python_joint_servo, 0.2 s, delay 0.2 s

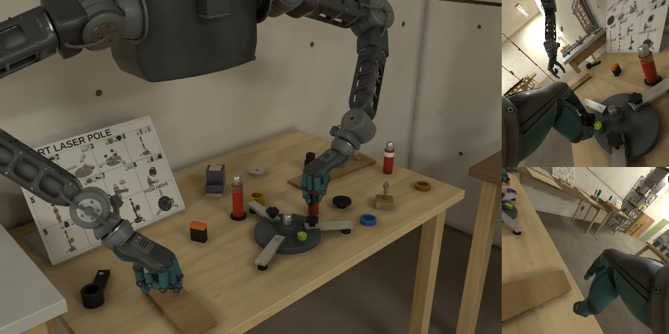R joints -30 80 -26 122 19 -14 36, 294 -297 126, 0 7 -100, 81 59 4, 33, tips 15 13 125, 15 77 126, 6 44 74, -10 40 66. L joints 24 76 -81 119 109 -28 -91, 223 203 126, 0 -18 -98, 9 98 -18, 10, tips 15 -29 124, 16 -62 125, 7 -45 62, -10 -43 56. Torso joints 451. Base. Camera 1099 -698 805, -71 56 -42, 63 78 -2
right.servo_j([-0.532, 1.400, -0.451, 2.134, 0.336, -0.241, 0.620])
right.gripper.move(0.033)
right.move_thumb(0.015, 0.013, 0.125)
right.move_index(0.015, 0.077, 0.126)
right.move_middle(0.006, 0.044, 0.074)
right.move_ring(-0.010, 0.040, 0.066)
left.servo_j([0.421, 1.328, -1.411, 2.082, 1.905, -0.489, -1.590])
left.gripper.move(0.010)
left.move_thumb(0.015, -0.029, 0.124)
left.move_index(0.016, -0.062, 0.125)
left.move_middle(0.007, -0.045, 0.062)
left.move_ring(-0.010, -0.043, 0.056)
torso.move(0.451)
base.move(0.000, 0.000, 0.000)

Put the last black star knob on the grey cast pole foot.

right.servo_j([-0.805, 1.242, -0.183, 2.190, 0.216, -0.282, 0.865])
right.gripper.move(0.030)
right.move_thumb(0.015, 0.016, 0.125)
right.move_index(0.015, 0.078, 0.125)
right.move_middle(0.006, 0.043, 0.074)
left.servo_j([0.298, 1.119, -1.315, 2.004, 2.114, -0.433, -1.773])
left.gripper.move(0.000)
left.move_thumb(0.015, -0.039, 0.121)
left.move_index(0.017, -0.051, 0.121)
